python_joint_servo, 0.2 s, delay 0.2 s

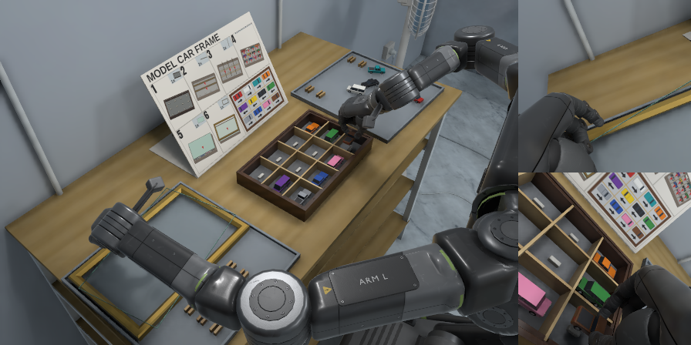R joints 68 56 -79 132 35 -94 76, 414 -229 70, -2 -17 -98, 99 -12 0, 5, tips 15 33 124, 16 62 125, 6 45 63, -10 43 55, -22 42 51. L joints 84 46 -84 52 102 -48 2, 670 353 95, -2 -31 -95, -100 5 0, 55, tips 15 1 124, 15 -94 125, 6 -44 74, -10 -40 66, -22 -39 60. Torso joints 265. Base. Camera 129 701 868, 38 -60 -71, -85 -52 -1
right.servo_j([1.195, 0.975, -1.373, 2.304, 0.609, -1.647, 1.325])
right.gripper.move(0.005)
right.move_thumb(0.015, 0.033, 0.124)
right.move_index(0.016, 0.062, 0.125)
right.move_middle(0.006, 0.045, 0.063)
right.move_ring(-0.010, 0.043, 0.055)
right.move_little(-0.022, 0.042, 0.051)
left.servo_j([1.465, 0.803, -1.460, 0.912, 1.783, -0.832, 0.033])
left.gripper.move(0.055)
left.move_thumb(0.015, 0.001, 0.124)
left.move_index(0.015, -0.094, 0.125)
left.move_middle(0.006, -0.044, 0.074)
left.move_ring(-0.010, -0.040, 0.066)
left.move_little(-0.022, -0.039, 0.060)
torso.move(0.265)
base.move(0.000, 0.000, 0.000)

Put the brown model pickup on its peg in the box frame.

right.servo_j([1.150, 0.999, -1.412, 2.311, 0.523, -1.574, 1.376])
right.gripper.move(0.000)
right.move_thumb(0.016, 0.047, 0.120)
right.move_index(0.018, 0.049, 0.121)
right.move_middle(0.006, 0.044, 0.063)
right.move_ring(-0.010, 0.043, 0.056)
left.servo_j([1.463, 0.801, -1.459, 0.909, 1.784, -0.832, 0.031])
left.move_thumb(0.015, 0.001, 0.125)
left.move_index(0.015, -0.095, 0.126)
left.move_middle(0.006, -0.043, 0.073)
left.move_little(-0.021, -0.039, 0.060)
